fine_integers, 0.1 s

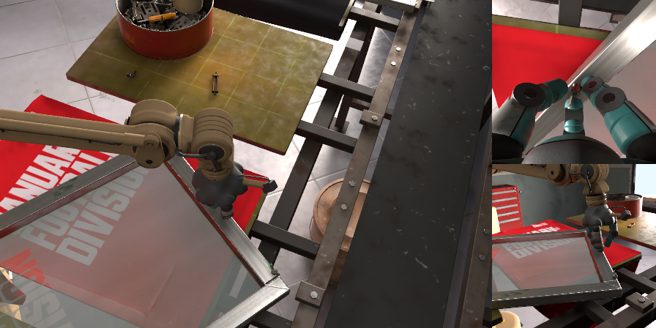R 778 -323 58, 10 -4 -99, -92 -38 -8, 18, tips 0 -19 119, 17 10 123, -17 10 123. Camera 543 -850 1001, 27 52 -81, 92 -39 6
77828,-32268,5784,-25878,17312,-1656,1815,0,-1880,11950,1729,998,12339,-1702,983,12328

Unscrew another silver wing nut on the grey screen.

77870,-32273,5772,-25766,17514,-1661,88,0,-1818,11975,1373,795,12185,-1313,789,12178
